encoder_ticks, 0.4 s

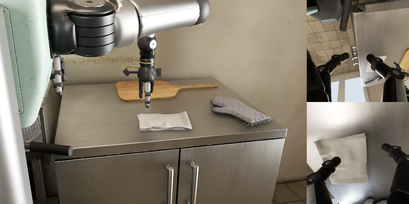R joints 104 64 -116 91 -76 5 126, 514 -460 82, 0 0 -100, 99 -16 0, 123, tips 0 -46 144, 23 56 147, 0 94 136, -23 95 135. L joints 119 -5 -86 122 -71 11 32, 290 -146 248, 12 -21 -97, 97 -16 16, 36, tips 0 28 145, 23 -102 130, 0 -26 147, -23 -103 129. Torso joints 789. Camera -601 -224 521, 91 -21 -37, -22 -97 2
3226,2775,724,3081,1185,2108,3477,123,0,-46,144,23,56,147,0,94,136,-23,95,135,3398,1992,1068,3435,1246,2173,2412,36,0,28,145,23,-102,130,0,-26,147,-23,-103,129,789

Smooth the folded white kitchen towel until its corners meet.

3374,2766,657,3245,1143,2147,3582,123,0,-47,144,23,57,147,0,94,136,-23,94,136,3399,1992,1070,3434,1245,2175,2411,36,0,28,145,23,-103,129,0,-26,146,-23,-103,129,787
